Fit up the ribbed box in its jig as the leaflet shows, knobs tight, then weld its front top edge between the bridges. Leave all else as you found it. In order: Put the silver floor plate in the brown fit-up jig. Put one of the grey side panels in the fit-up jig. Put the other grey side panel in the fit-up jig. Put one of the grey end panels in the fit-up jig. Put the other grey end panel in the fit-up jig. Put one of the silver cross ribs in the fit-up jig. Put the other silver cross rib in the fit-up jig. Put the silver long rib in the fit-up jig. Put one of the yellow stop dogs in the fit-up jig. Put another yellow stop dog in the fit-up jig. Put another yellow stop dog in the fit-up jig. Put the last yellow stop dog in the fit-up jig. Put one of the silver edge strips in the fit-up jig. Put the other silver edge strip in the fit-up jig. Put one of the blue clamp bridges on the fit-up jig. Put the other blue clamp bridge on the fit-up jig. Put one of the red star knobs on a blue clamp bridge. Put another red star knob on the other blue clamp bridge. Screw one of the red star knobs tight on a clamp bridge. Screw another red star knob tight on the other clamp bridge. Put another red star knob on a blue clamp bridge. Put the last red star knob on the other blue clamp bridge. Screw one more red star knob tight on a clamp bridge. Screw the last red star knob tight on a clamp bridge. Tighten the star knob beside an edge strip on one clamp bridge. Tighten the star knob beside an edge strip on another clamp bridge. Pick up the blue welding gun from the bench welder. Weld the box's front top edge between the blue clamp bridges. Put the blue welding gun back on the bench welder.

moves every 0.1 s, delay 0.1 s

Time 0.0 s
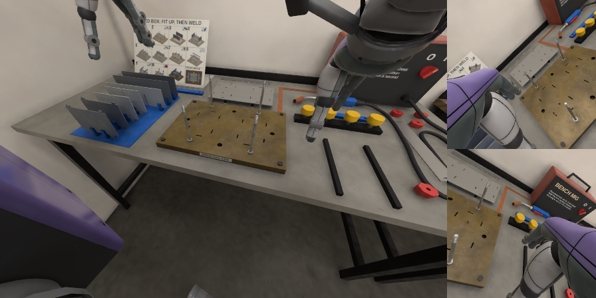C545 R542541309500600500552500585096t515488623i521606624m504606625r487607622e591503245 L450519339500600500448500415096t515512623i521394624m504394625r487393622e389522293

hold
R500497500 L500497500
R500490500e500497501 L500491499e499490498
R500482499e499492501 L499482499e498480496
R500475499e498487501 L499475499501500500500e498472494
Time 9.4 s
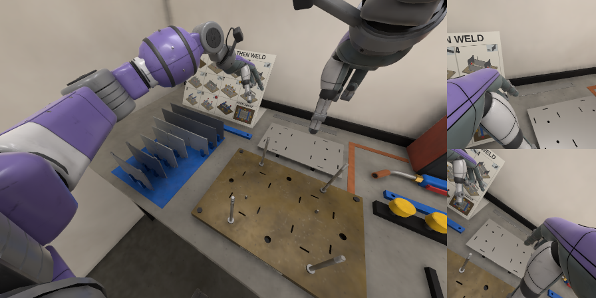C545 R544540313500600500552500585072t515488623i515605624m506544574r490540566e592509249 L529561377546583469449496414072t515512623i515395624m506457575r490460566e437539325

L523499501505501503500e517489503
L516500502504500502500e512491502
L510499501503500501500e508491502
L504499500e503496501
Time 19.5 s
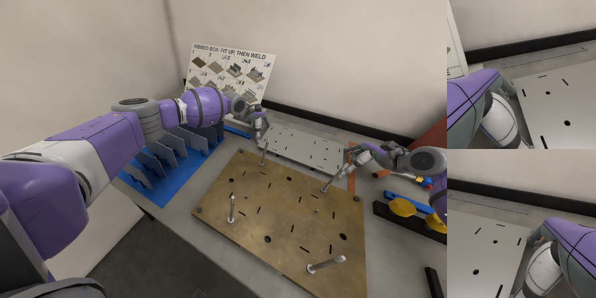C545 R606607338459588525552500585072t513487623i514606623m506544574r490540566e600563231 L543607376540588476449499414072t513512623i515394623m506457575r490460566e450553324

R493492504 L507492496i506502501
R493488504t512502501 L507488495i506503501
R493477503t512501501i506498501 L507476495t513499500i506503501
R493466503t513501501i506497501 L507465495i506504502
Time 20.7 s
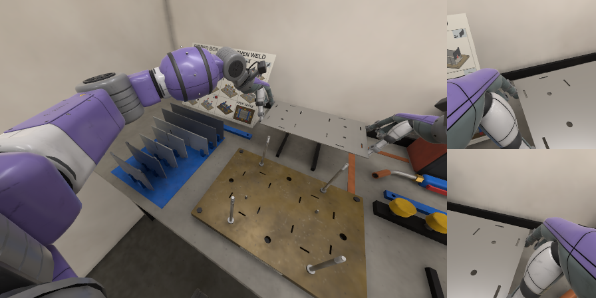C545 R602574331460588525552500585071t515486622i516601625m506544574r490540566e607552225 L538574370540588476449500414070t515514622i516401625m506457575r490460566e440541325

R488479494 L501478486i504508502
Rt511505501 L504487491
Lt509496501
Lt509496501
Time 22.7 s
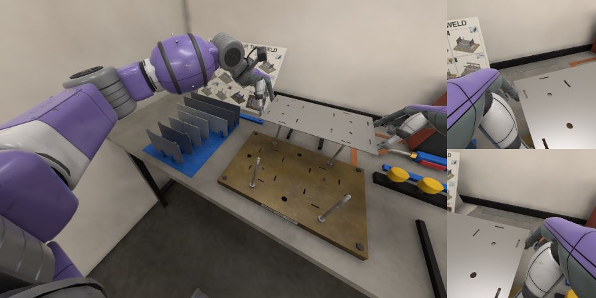C545 R600568328460588525553500585063t513491622i515597626m506544574r490540566e608549223 L537568366540588476450499414062t513509623i516406626m506457575r490460566e437538325

Ri505496502
hold
Ri505495502 Li505502501
Ri505495501
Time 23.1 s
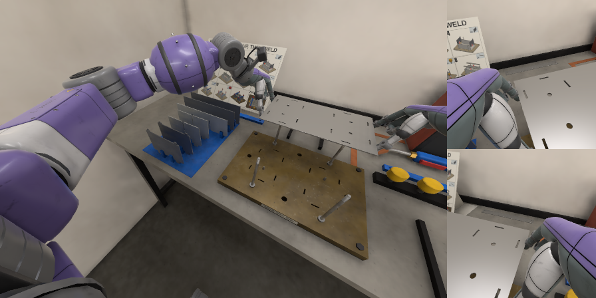C545 R600568328460588525553501585063t513491622i515597626m506544574r490540566e608549223 L536568366540588476450499414062t513508623i516405626m506457575r490460566e437538325

Ri505496501 Lt506500500i505501501
Ri505498501
Ri505499501 Li505501500
Li505501500
Ri506498500 Li505500500
Ri506499500
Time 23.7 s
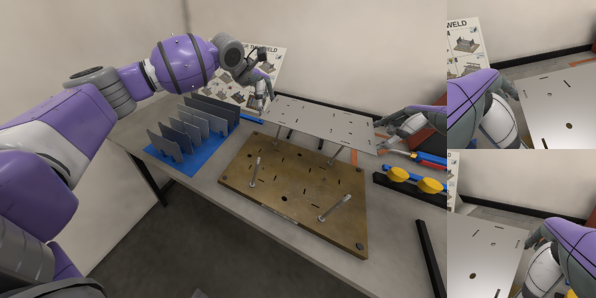C545 R600568328460588525553501585063t513492622i515597626m506544574r490540566e608549223 L537568366540588476450499414063t512508622i516404626m506457575r490460566e437538325

Ri506500500
hold
Ri505499501 Li505501501
Ri505498501
hold
Ri505497501
R491496496 L502495490
R486495487502498500500 L498495480
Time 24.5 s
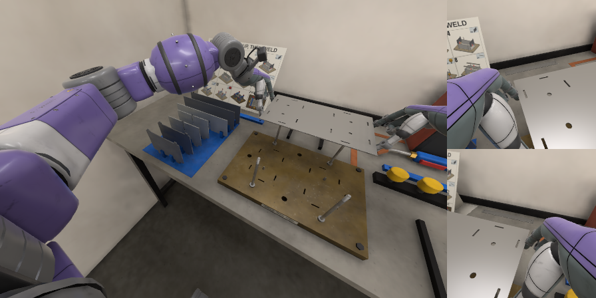C545 R600568328460588525553501585063t513492622i515597626m506544574r490540566e608549223 L537568366540588476450499414063t512508622i515404626m506457575r490460566e437538325

R480495475i505497501 L491494468
R475494465 L486493458501502499500i505500500
R472497459501498500500i505496501 L483496454
R473501459 L483501454500502499500
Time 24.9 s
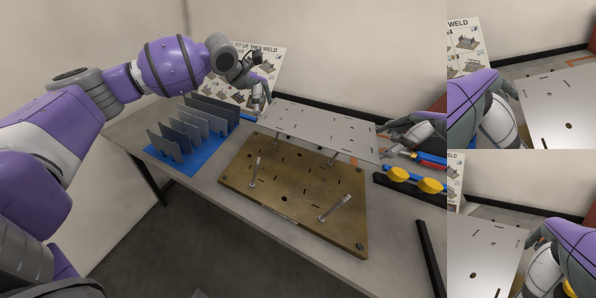C545 R595568319460588526553499585063t513492622i515597626m506544574r490540566e610550214 L532567357540589477450500414063t512508622i515403626m506457575r490460566e429538323

R478512469 L488511463
R484526482 L495525475500502499500i505501501
R489536493i505497501 L501535487i505502501
R492540499 L504540493
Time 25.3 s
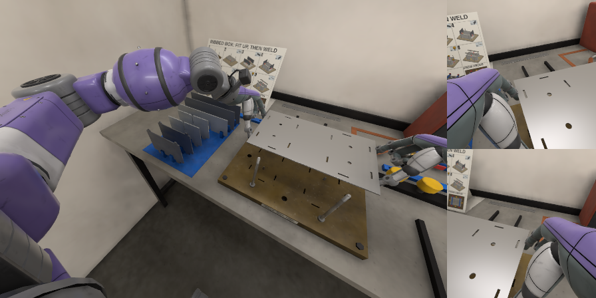C545 R589573305461588526553499585063t513492622i515595626m506544574r490540566e612552201 L525573344541589478450501414063t512508622i516404626m506457575r490460566e419540319

R494540501i506496502 L504540495i505501501
R494539502 L505539495
R494537502 L505536495
R494530502 L505529495
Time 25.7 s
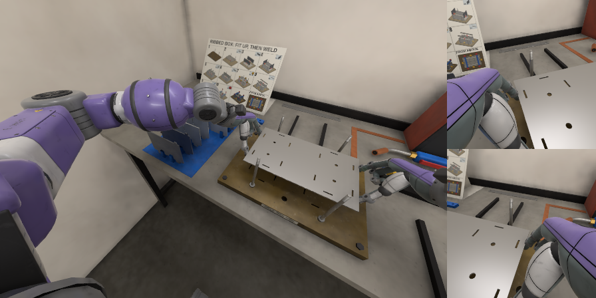C545 R588591304460588526553499585063t514492622i515596626m506544574r490540566e610558197 L525590343540589477450501414063t512508622i516404626m506457575r490460566e418547317

R493519502i505497501 L505518495
R493508502i505498500 L506507495i505500500
R494499503502498500500i505499500 L506499496
Li505499500
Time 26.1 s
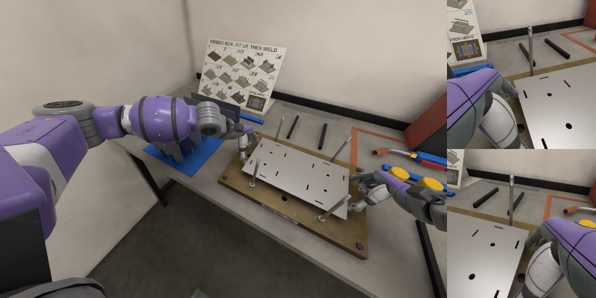C545 R588600304460588525553499585063t514492622i515595626m506544574r490540566e608562196 L524600343540589477450501414063t512508622i516404626m506457575r490460566e419551316

Ri505500501
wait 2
R493496502 Li505501501
hold
Ri506499500
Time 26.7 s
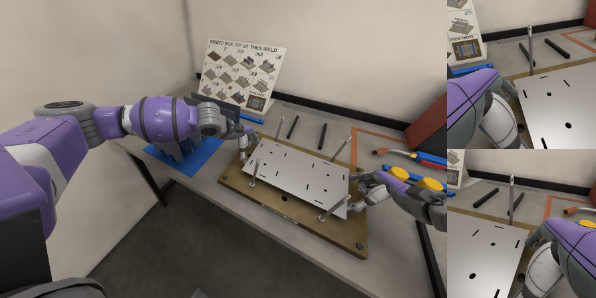C545 R588600304461588526553499585063t514492622i515597626m506544574r490540566e608562196 L524600343540589477450501414063t512508622i516403626m506457575r490460566e419551316

Ri506500500
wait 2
Li505500500
hold
Ri505499501
hold
Rt505499500i505498501
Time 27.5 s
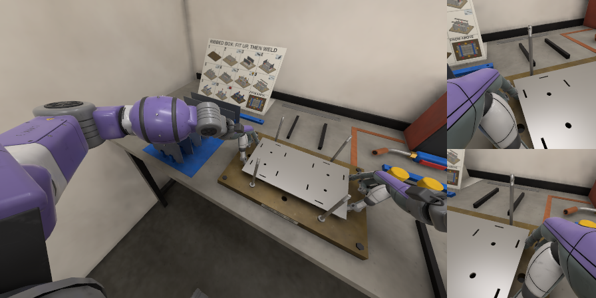C545 R588600304461588526553499585063t513492622i515597626m506544574r490540566e608562196 L524600343540589477450501414063t512508622i516403626m506457575r490460566e419551316

R493498502 L505497495
R493500502 L505499495i504501501
R493501502 L505500495
R493500502 L505500495
R493499502
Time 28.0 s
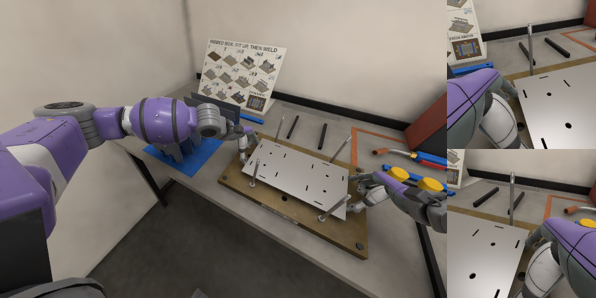C545 R588601304461588526553499585063t513492622i515597626m506544574r490540566e608562196 L524601343540589477449501414063t512508622i515403626m506457575r490460566e419551316

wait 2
L505498495
Ri505500500
R494499502 L504498496i505500500
R495499501
R496499501 L503498497500501499500
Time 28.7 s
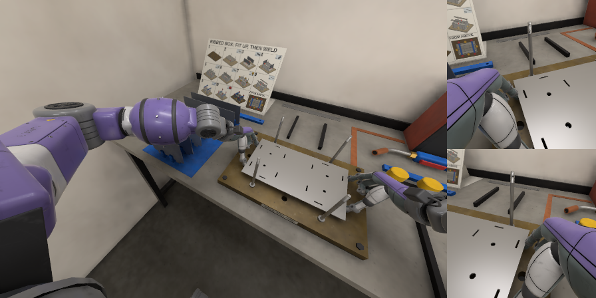C545 R588601304460588526553499585063t513492622i516597626m506544574r490540566e608562196 L524601343540589477449501414063t512508623i515403626m506457575r490460566e418551316

R497499500i505499501 L502498498
R498499500 L501498498i504501501
R499499499i504498501 L501497499
R500498499 L500497500
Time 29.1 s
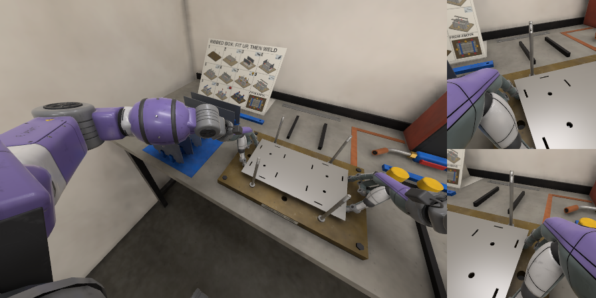C545 R589602304460588526552499585063t516492622i517596626m506544574r490540566e608562196 L524601343541588477449501414063t514508623i517403626m506457575r490460566e418551316

R500498499 L500497500
R501498499 L499497500i502500500
R501498499i502500500 L499498500i501500500
R502498499i501500500 L498497501i501499500
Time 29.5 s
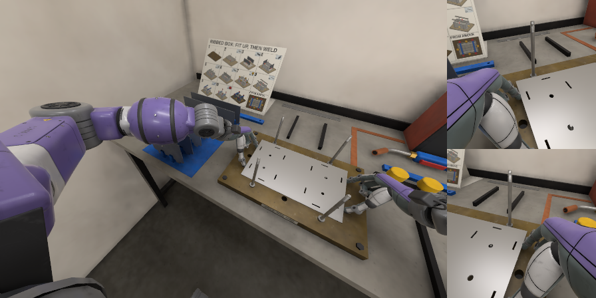C545 R589602303460588526552499585063t517491622i518595626m506544574r490540566e608562195 L523601343540588477449501414063t515508623i518404626m506457575r490460566e417551315

R503495498t498498501i500503500 L496495502t498503500i499496499
R506490496t497497501i497509498 L494490504i497492498
R506481496i496509497 L494482504t497503501i497492498
R505474497t499499500 L495473503
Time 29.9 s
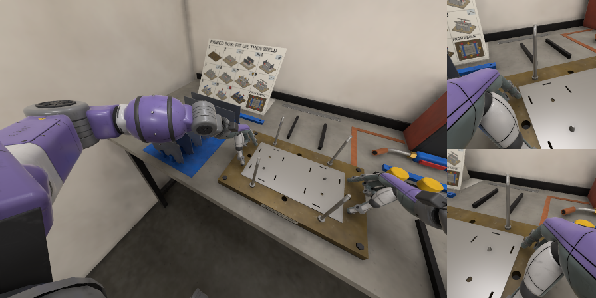C545 R591599303460588526552498586067t516489623i518599626m506544574r490540566e609560194 L521599344541588477449501414068t517511623i517400625m506457575r490460566e416550315

R504471498i499503499 L496470502
R503473498 L498474501
R501481499 L499481501
R500491500 L499491501
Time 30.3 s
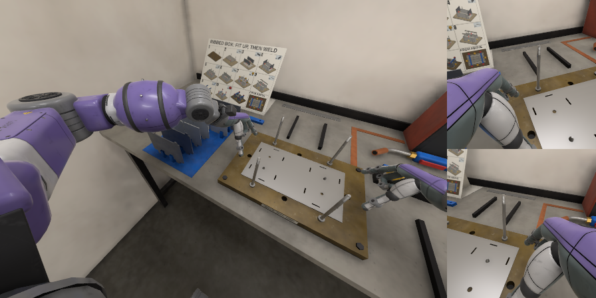C545 R592589302460588526552498586071t515488623i515606624m506544574r490540566e610556193 L520588345541588477449501414071t515512623i515396624m506457575r490460566e414546315

hold
hold
L500500500
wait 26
Li501498499m500500505r500501501
Li503498500m499495523r500502515
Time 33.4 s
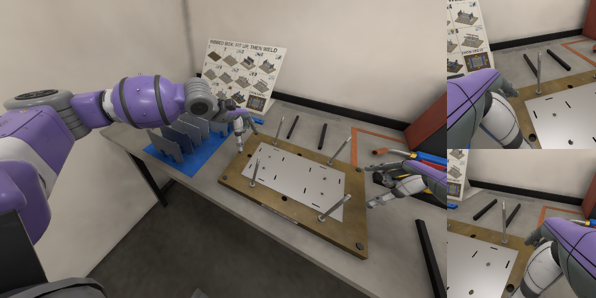C545 R592586302460588526552498586071t515488623i515605624m506544574r490540566e610555194 L520586345541588477449501414071t515512623i515396624m506457575r490460566e414545315

Li505498500m498472544r498490540
Lm498449544r497450553
Li503499500m498443526r496434539
Lm500468508r499445515
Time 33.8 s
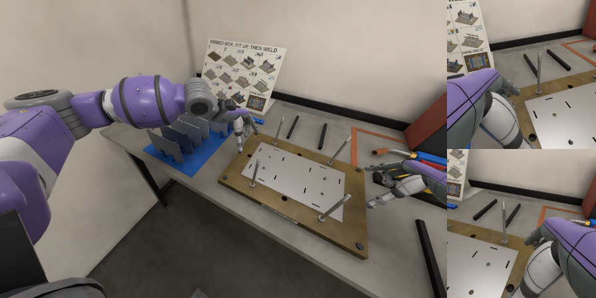C545 R592586302460588526552498586071t515488623i515605624m506544574r490540566e610555194 L520586345541588477449501414083t515512623i520395624m504433618r488450607e414545315

Lm500483500
Lr501492498
R500497500499499499500 L500497501t500497501i500503501m500502499r501501499
R500485500498497497500 L499486503501501502500t500492501i500509501m500510499r500508499
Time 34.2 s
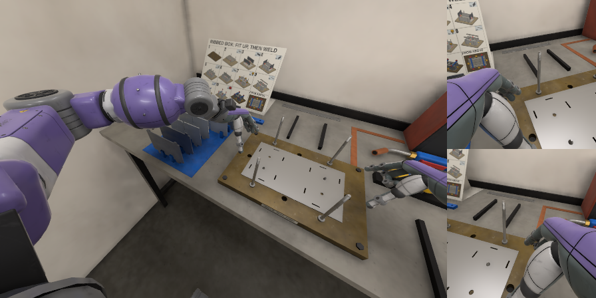C545 R592586302460588526552498586071t515488623i515605624m506544574r490540566e610555194 L520586345541588477449501414096t515512623i521394624m504396626r487395622e414545315

R500470499496495493500 L496476509503502504500t500489501i500511501m500511499r500511500
R502457495494493489500 L489475523505503506500t500488500i500512500m500512500r500512500
R504451489492491486500e507474512 L483481537506503507500t500488500i500511500m500512500r500512500e502487503
R508453479492490485500 L479488544506504507500t500488500i500511500m500512500r500512500
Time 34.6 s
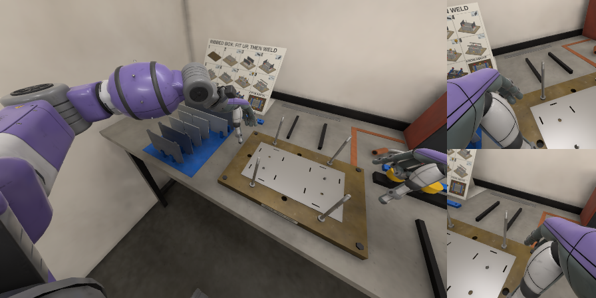C545 R593576300467592519546498589071t515488623i516605624m506544574r490540566e612551197 L517578350536591479447502415079t515501624i521407626m504407625r488406622e415542316

R512454470493490484500 L477492548506504507500t500486500i500511500m500512500r500512500
R514457466493490485500 L477494548506503507500t500488500i500511500m500512500r500512500
R514461467494491486500 L478495547506503506500t500489500i500512500m500512500r500512500
R512467472495492488500 L478495547506503506500t500490500i500512500m500512500r500512500
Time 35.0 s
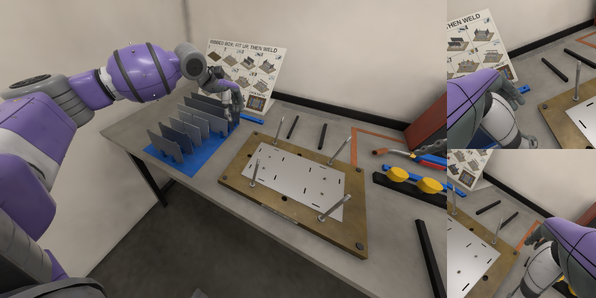C545 R598557289486599506533499594071t515488623i516605624m506544574r490540566e614540196 L508575369526595485442503419049t515486624i521421626m504423625r488421622e417539318

R509475477496494490500 L477495548506503507500t500491500m500505500r500507500
R505486487 L477495548507503507500t500492500i500506500m500505500r500505500
R502496496499499498500 L478495547507503506500t500497499i500504499r500503500e521492510
L477495548507503506500t501486496i500511497m500507498
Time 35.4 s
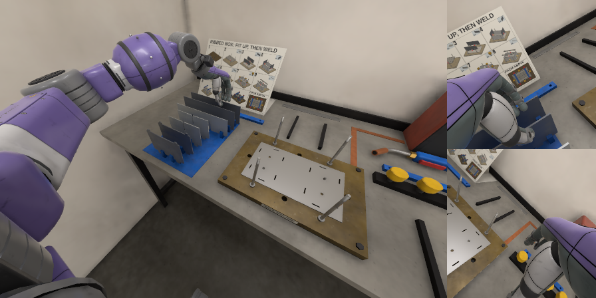C545 R602547280500600501525499597071t515488623i516605624m506544574r490540566e614535192 L498573389517598492438504422027t515475624i521432626m504433625r488432622e424538321

R500500501 L479499545507503507500t499500500i500501500m501500500
L484516534507503507500t501490498i500505499m500502499
L490530521507503506500t499505502i500496501m500497501
L495533510505502504500i500497501
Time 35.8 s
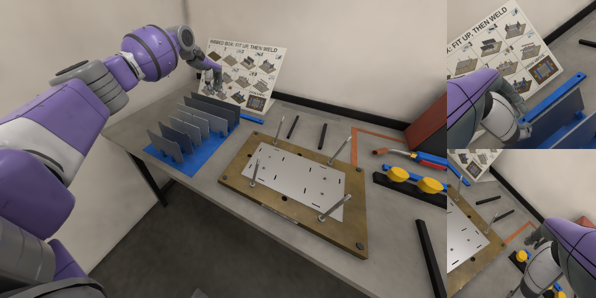C545 R602546279500600500524500597071t515488623i516605624m506544574r490540566e614535193 L490573406508600500434505425016t515468623i521438625m504436625r488434622e435536325

L499526503
L500519500
L500514500
L500508500
